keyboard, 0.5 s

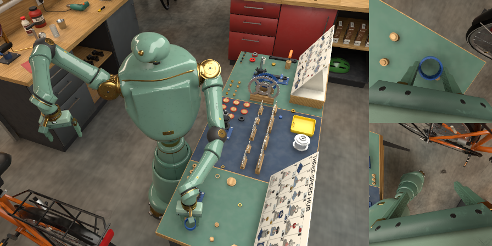R -565 874 773, 0 100 0, -99 0 -14, 110. L -68 1255 548, -2 98 -21, -99 0 13, 54. Base. Camera 2143, -6 73 68, 100 8 0

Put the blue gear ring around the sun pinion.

L> r10 x8
